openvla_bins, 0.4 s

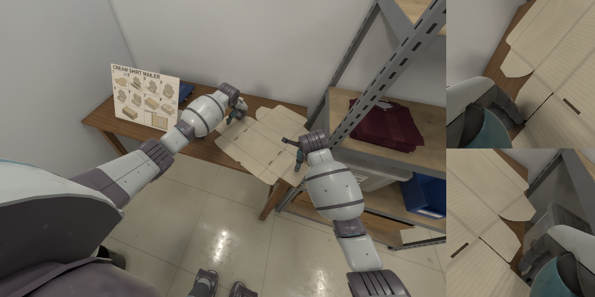R 380 69 856, 2 72 69, 61 -56 57, 75, tips 22 11 153, 30 107 155, 6 105 154. L 68 -174 1033, -25 49 83, -76 44 -48, 74, tips 22 -11 154, 30 -105 155, 6 -105 155. Base. Camera 757, 0 -59 -80

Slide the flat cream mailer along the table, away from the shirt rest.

129 144 116 128 127 127 157 128 128 128 128 127 127 128 128 128 129 151 112 128 127 127 158 128 128 128 128 128 128 128 128 128 128 128 128
